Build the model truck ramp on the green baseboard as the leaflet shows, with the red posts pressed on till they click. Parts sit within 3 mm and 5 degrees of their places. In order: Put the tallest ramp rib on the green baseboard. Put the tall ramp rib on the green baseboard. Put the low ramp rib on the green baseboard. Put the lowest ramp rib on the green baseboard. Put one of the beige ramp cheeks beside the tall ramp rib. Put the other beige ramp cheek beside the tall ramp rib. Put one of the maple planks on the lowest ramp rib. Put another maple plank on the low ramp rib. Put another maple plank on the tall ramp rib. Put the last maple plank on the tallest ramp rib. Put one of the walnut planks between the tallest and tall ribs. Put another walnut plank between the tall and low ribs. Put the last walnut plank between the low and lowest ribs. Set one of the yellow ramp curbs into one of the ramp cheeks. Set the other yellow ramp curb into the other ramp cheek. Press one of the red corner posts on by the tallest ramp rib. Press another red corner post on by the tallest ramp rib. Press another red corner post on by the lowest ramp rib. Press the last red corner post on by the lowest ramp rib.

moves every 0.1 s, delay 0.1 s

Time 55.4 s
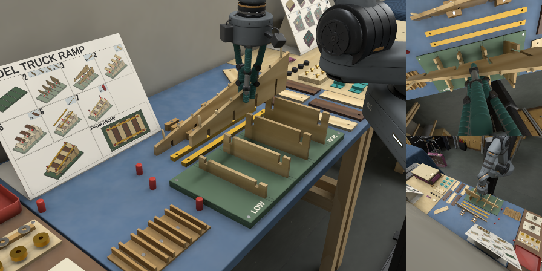C529 R529601486500600499518501598015e550480456

hold
hold
R501503500501500500500
R501508501
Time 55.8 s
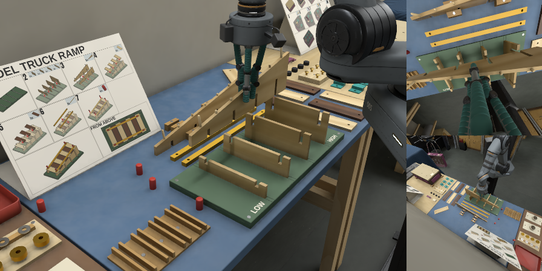C529 R530601487500600500518500598015e550481456

R500513501
R500516501
R500518500
R500518500
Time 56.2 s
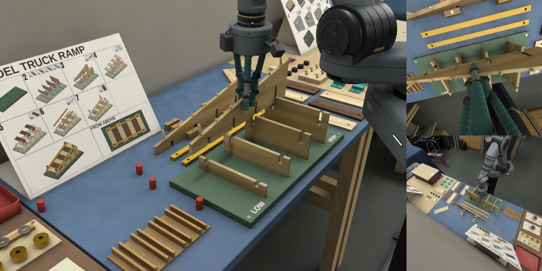C529 R530609487500600500518500598015e547484460

R501514500
R501510500
R500505499
hold
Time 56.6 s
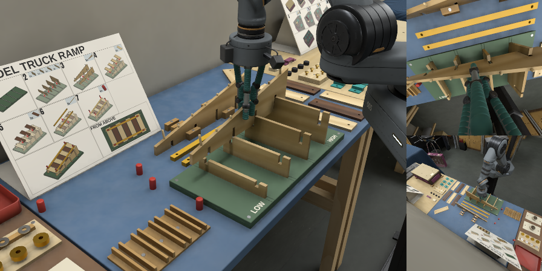C529 R530614487500600500518500598015e545487463

hold
hold
hold
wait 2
R500503501
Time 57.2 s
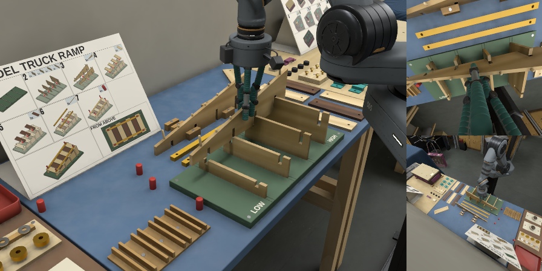C529 R530613487500600500518500598015e545487463

R500506501
R500509500
R500510500
R500512500
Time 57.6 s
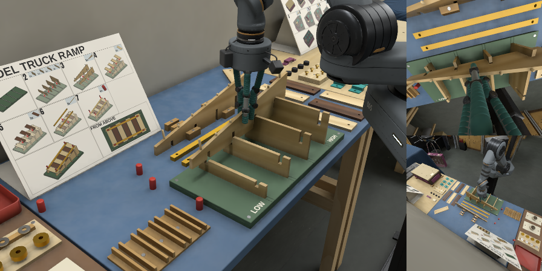C529 R530617487500600500518500598015e544488465

R500513501
R500512501
R500511500
R500510500
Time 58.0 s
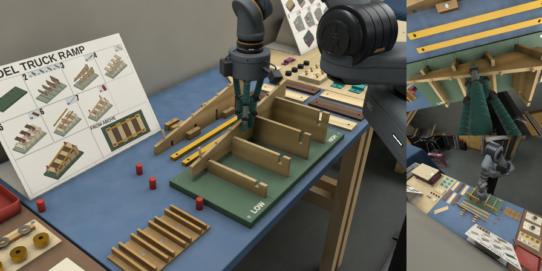C529 R530622487500600500518500598015e541492468

R500507500500500500500
R500503500
hold
hold
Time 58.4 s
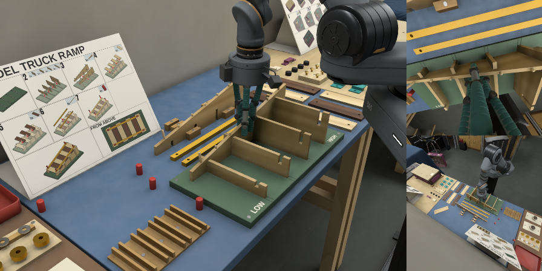C529 R530625487500600500518500598015e540494470

R500501500500500500521
hold
hold
hold
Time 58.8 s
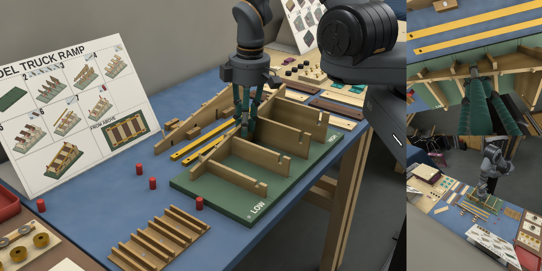C529 R530625487500600500518500598028e540495470

hold
hold
R500497500
R500483500
R499468502
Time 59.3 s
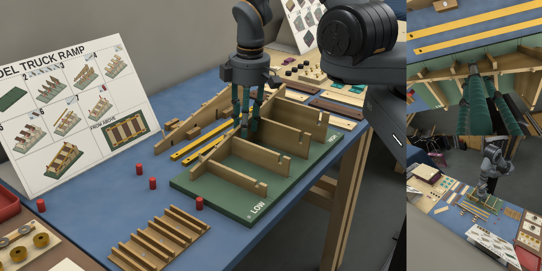C529 R530624487500600500518500598036e541492469

R494463510
R487469520
R478483532
R471495540
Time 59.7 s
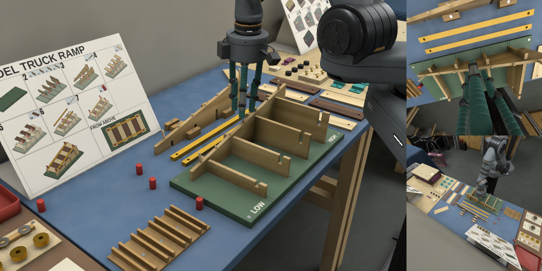C529 R526610493500600500518500598036e544487466

R468501544
R468502543
R471501541
R474502537
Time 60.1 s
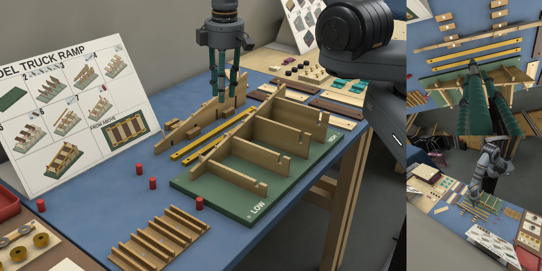C529 R513610511501600499518501598036e538496478

R481506526
R490510514
R496507506
hold
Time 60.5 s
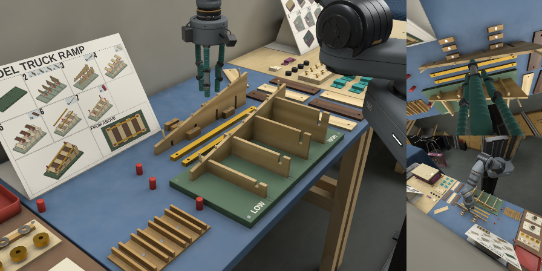C529 R506613521501600499518501598036e535502484

R500500500
hold
hold
hold
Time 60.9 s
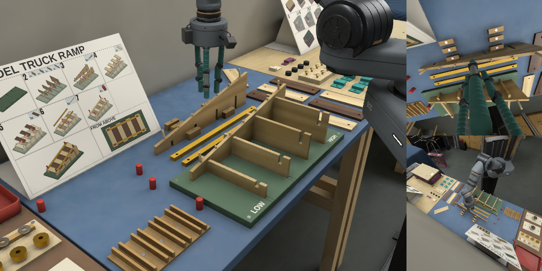C529 R506613521500600500518500598036e535502484

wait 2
R499508501
R499517501
R499522501
R499522501
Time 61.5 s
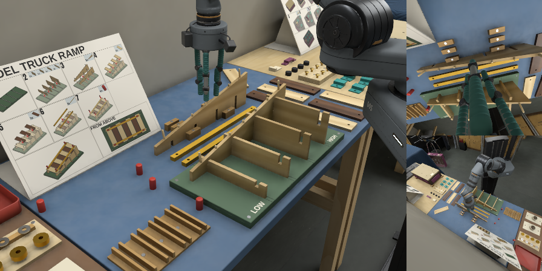C529 R506618522500600500518500598036e533506486

R500522500
R500522500
R500518500
R500512500
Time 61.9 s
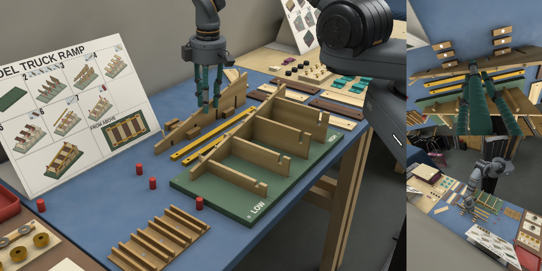C529 R506628522500600500518500598036e531512488

R500506500
hold
hold
R500500500500500500463
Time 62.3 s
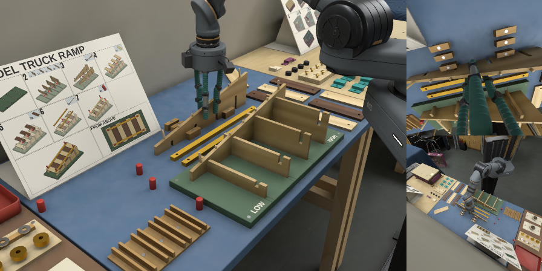C529 R506630522500600500518500598036e531513489

hold
hold
hold
hold
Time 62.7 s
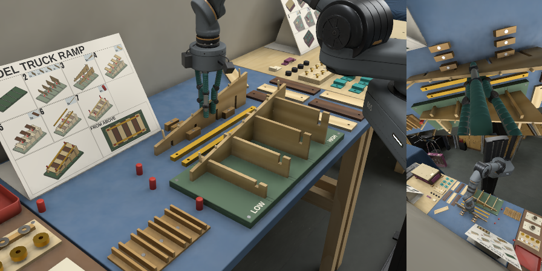C529 R506630522500600500518500598017e531513489

hold
hold
hold
R500497500
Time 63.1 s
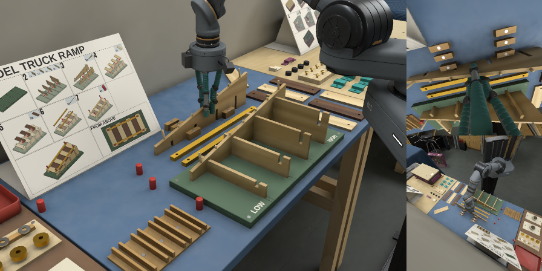C529 R506630522500600500518500598016e531513489

R500486499
R501474500
R501472500
R500479500
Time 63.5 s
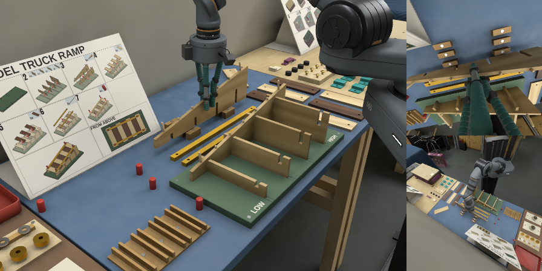C529 R506622522500600500518500598015e532509487

R500490500
hold
hold
R500499500
R500496500
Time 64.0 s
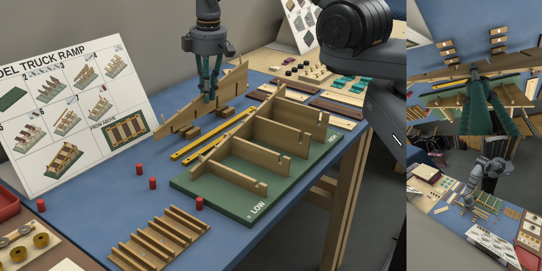C529 R506619522500600500518500598015e534505486

R500481500
R500465499
R502454498
R505451495
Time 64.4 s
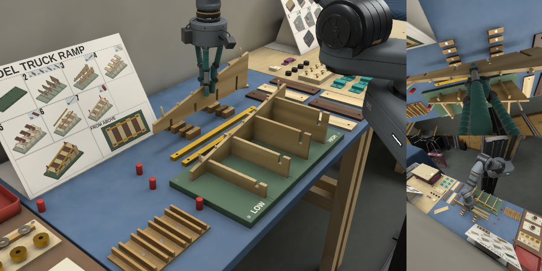C529 R506611522500600500518500598015e536501483

R512455486
R521464477
R529477468
R534488463
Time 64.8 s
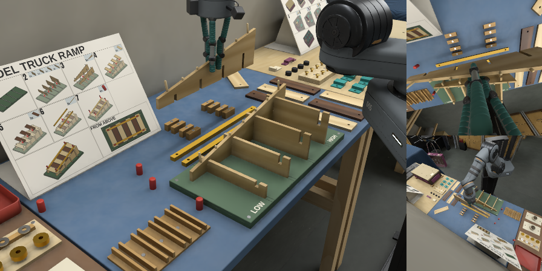C529 R511591516499600501518500598015e544488474

R536495461
R536497460
R535497461
R536497461
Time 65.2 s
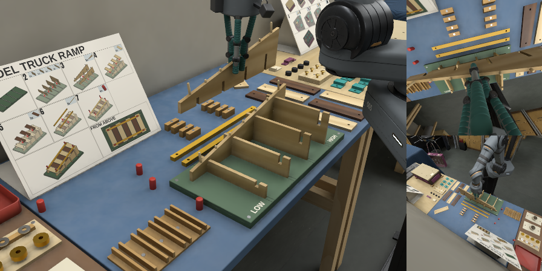C529 R525588500499600501518499598015e554479459

R536497461
R536497461e520493461
R535498461e516496457
R534499461e513498457
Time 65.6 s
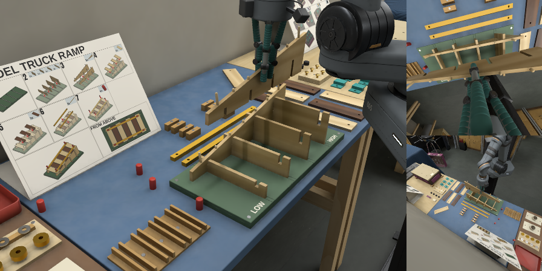C529 R541586483498600501518500598015e564474442

R530505465e506499466
R526512471e499500477
R520520479
R513527487
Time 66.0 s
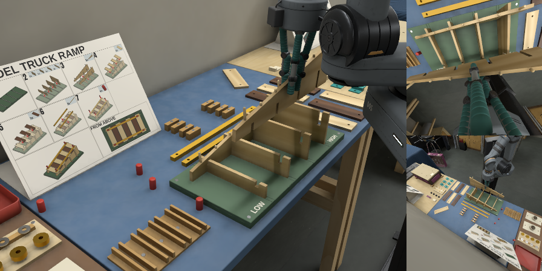C529 R554588468498600500518500598015e567473426

R507526493
R503520497
R501511499
hold
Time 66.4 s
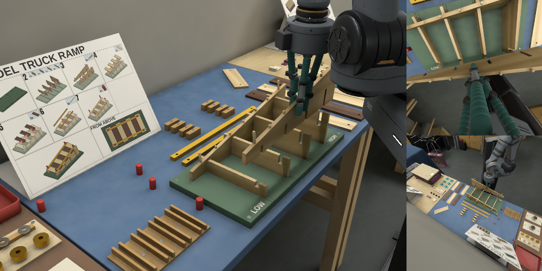C529 R557600464500600499518501598015e565476432

R500500500
hold
hold
hold
hold
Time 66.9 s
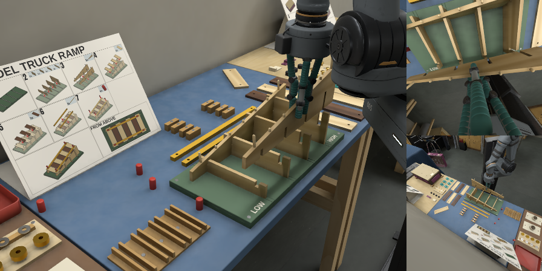C529 R557600464500600500518500598015e565476432

hold
R501503501
R501507501e500505504
R501511501e500508505
R501515500e499509508
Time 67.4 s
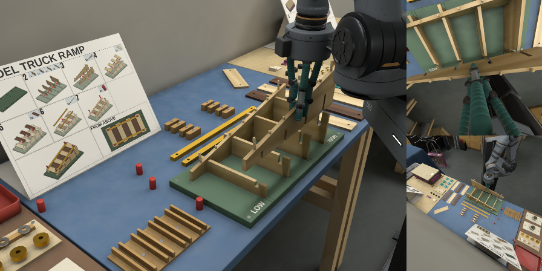C529 R558603464500600499518501598015e565478435

R500519500e498511511
R500520500e497513514
R500516500e497511512
R500512500e499508506
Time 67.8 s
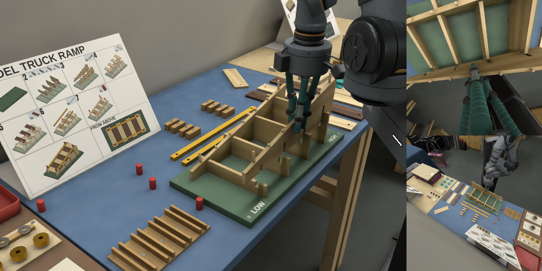C529 R558611464500600499518501598015e564482440

hold
R501501500
hold
hold
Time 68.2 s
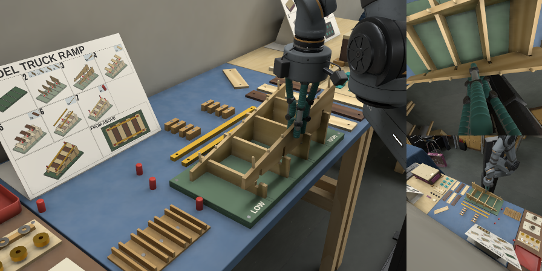C529 R558613464500600500518500598015e564484441

hold
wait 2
R500502500
R499506500
R499509500501500499500e498508501
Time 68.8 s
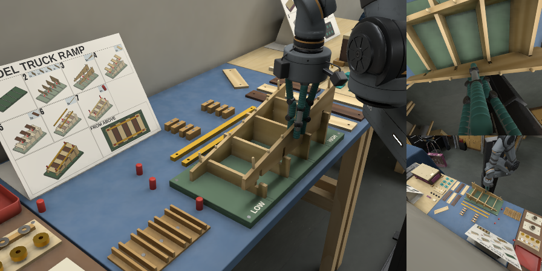C529 R558615464500600500518500598015e563485443

R500510500e499509500
R500511500501500500500e500510502
R500512500e500511504
R500512501e499511506
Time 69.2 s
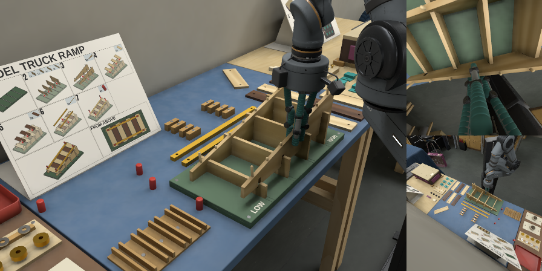C529 R557620464500600500518500598015e563490444

R500512500
R500510500
R500507500
R500503500
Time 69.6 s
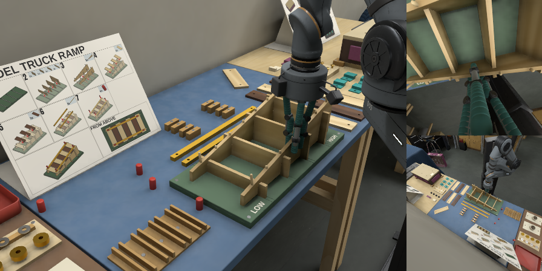C529 R557625464500600500518500598015e562493447

hold
hold
R500500501500500500518
hold
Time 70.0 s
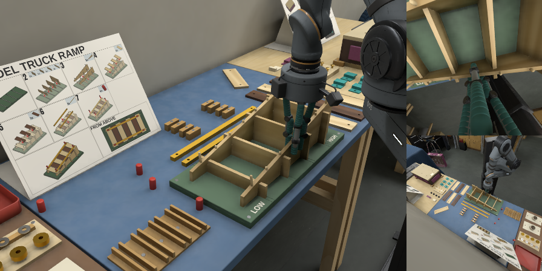C529 R557625464500600500518500598017e562494447

hold
hold
hold
hold
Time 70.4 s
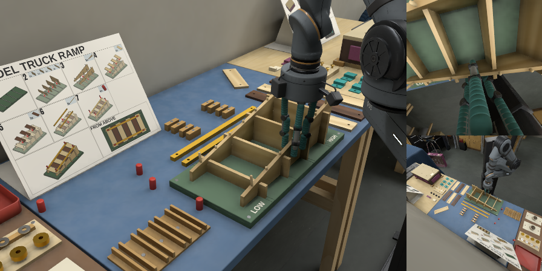C529 R557625464500600500518500598033e562494447

R500493499
R500481499
R501474499
R501473499
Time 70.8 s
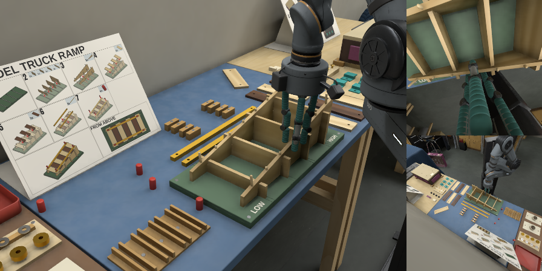C529 R557619464500600501518499598033e563491444

R500477500
R500484500
R500491500
hold
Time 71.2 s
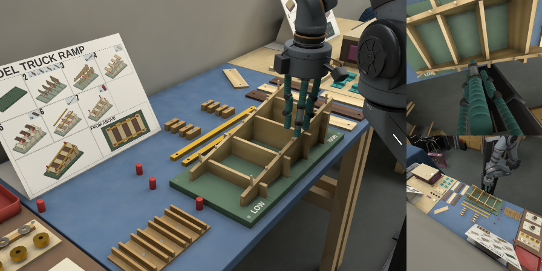C529 R558611464500600501518499598033e565484437

hold
hold
R505499508500506500540
R511499516500512500540
R516499522500515500540
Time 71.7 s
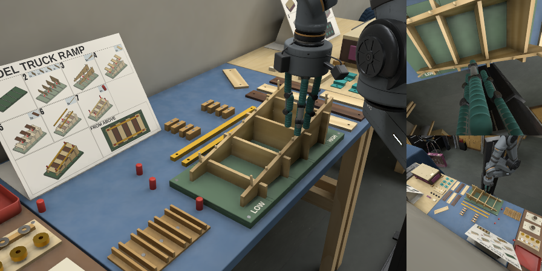C529 R559610466500600500524500597035e567484439

R517499523500517500540
R518498524500518500540
R518498524500518500533
R518499524500518500500
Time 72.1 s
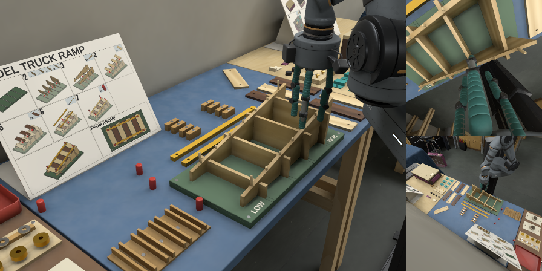C529 R567609476500600500548500588068e570484445

R518499525500518500500
R518498525501518500500
R518498524501518499500
R518499523500518499500
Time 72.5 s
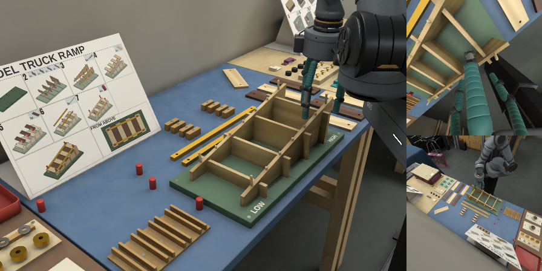C529 R574609485500600500568500573087e573486451

R518499524500518500500
R518498525501517500500
R518498525501517500500
R518498525500518500500
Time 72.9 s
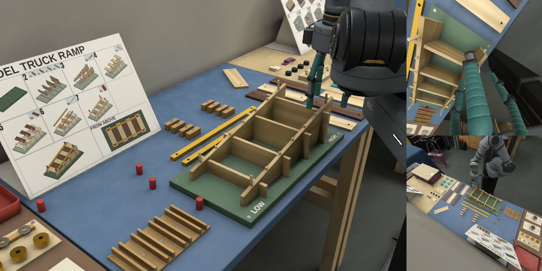C529 R582608496500600500585500552087e576488458

R518499524500518500500
R518499525501518500500
R517499524501518500500
R517499523500517500500
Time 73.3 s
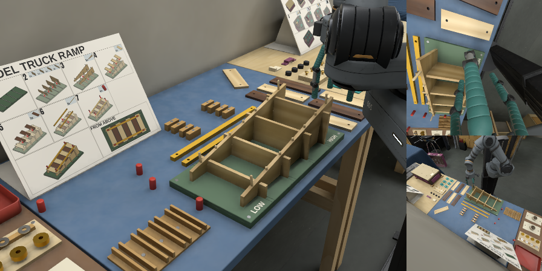C529 R591608506500600500596500527087e580490466

R517501522500517500500
R515504520501518500500
R513508518501517500500
R512513516501513499500
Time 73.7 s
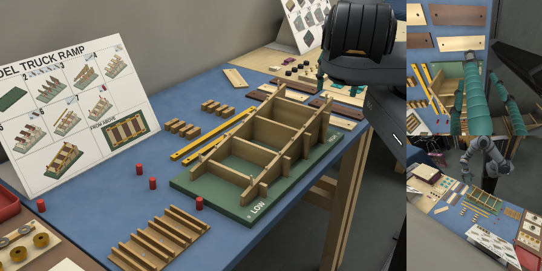C529 R598608516500600499600500499087e584494474

R510518514501509499500
R507525511501504500500e507520513
R505531507
R503533503
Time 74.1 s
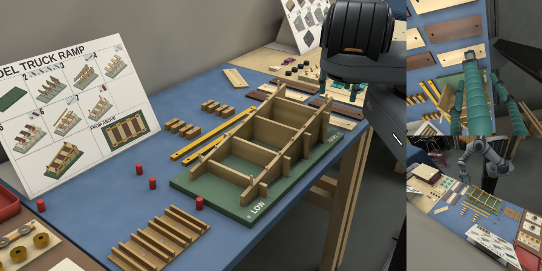C529 R602616522500600500599500485087e588501481

R500531501
R499526500
R500517500
R500508500
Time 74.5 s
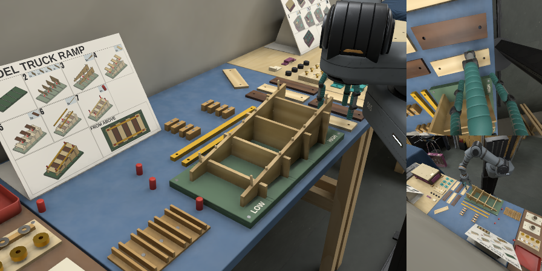C529 R603630523500600500599500485087e590510487

R500502500
hold
hold
hold
hold
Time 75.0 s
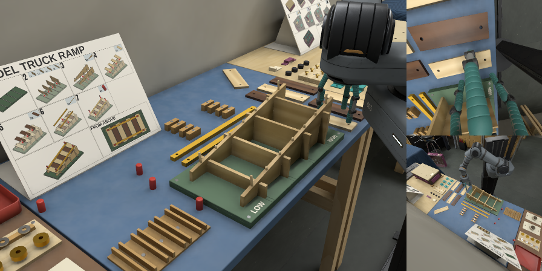C529 R603632523500600500599500485087e590511487

hold
R500507500
R500513500
R499513501
R500511501500500500500
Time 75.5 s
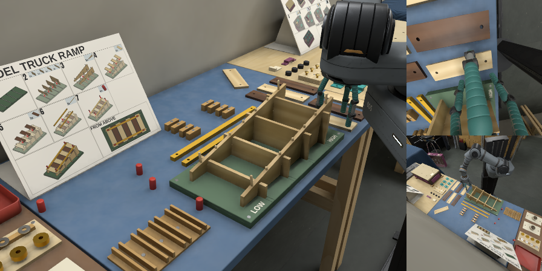C529 R603636523500600500599500485087e590514489

R500510500
R500509500
R500505500
hold
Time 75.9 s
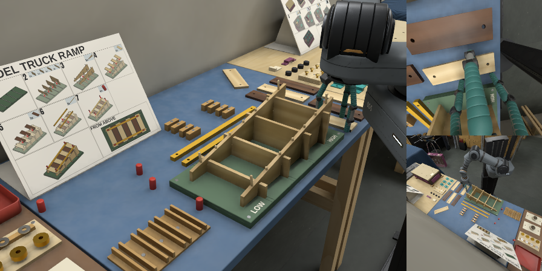C529 R603640523500600500599500485087e591516490

hold
R500500500500500500460
R500500500500500500460
R500500500500500500460
R500500500500500500460
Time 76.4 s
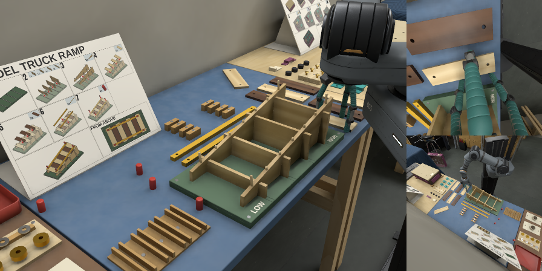C529 R603640523500600500599500485083e591517490

R500500500500500500460
R500500500500500500490
R500500500500500500490
R500500500500500500490
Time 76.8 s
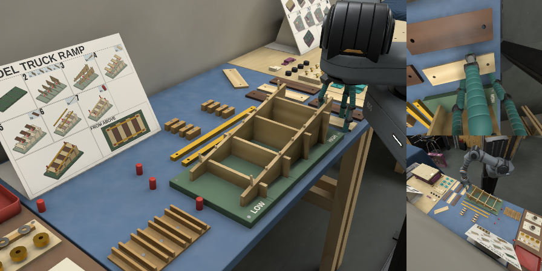C529 R603640523500600500599500485075e591517490

R500499500
R500491500
R499482500
R500482500
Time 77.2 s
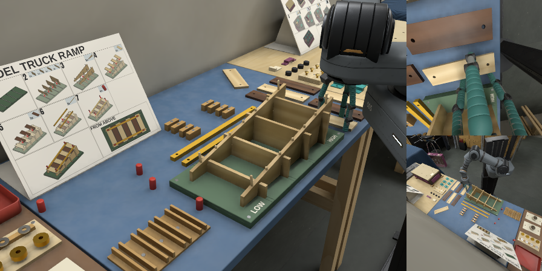C529 R603638523500600500599500485075e591515490

R500487499
R500493500
hold
hold
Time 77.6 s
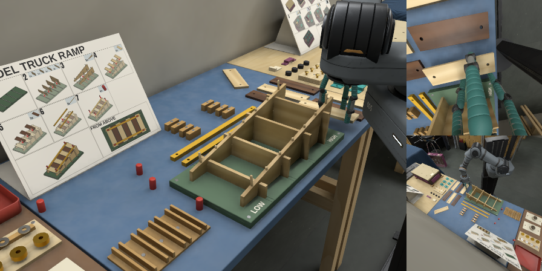C529 R603632523500600500599500485075e590511488

R500482500
R500463500
R500452499
R500448499
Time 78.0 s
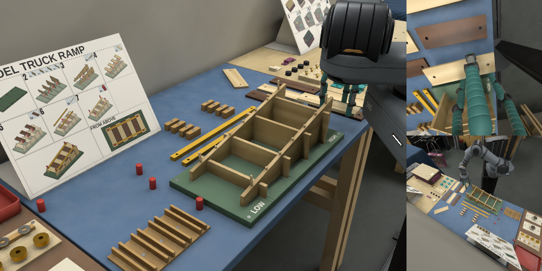C529 R603622523500600501599500485075e588502483

R499447499
R496450496
R488456486
R479467475500500499500
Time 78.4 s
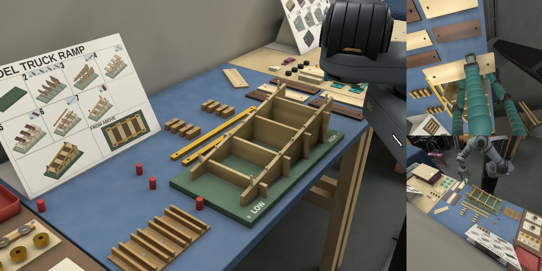C529 R602599522500600501599500485075e584490472

R470484467501501499500
R465500462501501499500
R465508461501500498500
R465510461501500498500
